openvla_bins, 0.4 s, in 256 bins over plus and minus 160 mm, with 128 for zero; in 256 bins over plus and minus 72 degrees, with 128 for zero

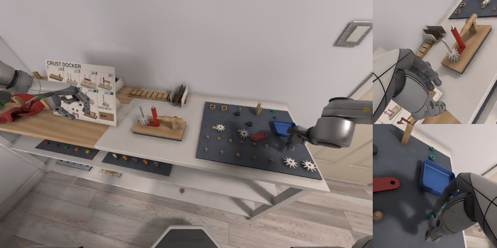R 465 96 605, 0 70 72, 51 -62 60, 4, tips 17 37 123, 19 65 123, 7 49 68, -11 46 60. L -404 -42 499, 0 70 72, -63 56 -54, 30, tips 15 -28 135, 26 -74 136, 7 -74 135, -11 -44 71. Base. Head 0 46. Camera 533, 0 -70 -72

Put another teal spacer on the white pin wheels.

121 109 110 128 128 128 0 128 128 127 128 128 128 128 128 128 128 128 128 128 128 128 128 128 128 73 128 128 128 128 128 128 128 128 128 128 128 128 128 128 128 128 128
